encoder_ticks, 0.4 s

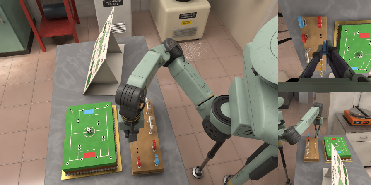R joints 46 111 -61 116 -57 104 -26, 564 121 162, 0 0 -100, 96 29 0, 9. Torso joints 616. Base. Camera 461 481 907, 12 -60 -79, -98 -20 0
2567,3309,1358,3373,1396,3235,1751,9,616,0,0,2048

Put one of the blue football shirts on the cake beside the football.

2519,3299,1298,3167,1304,3291,1566,7,616,0,0,2048
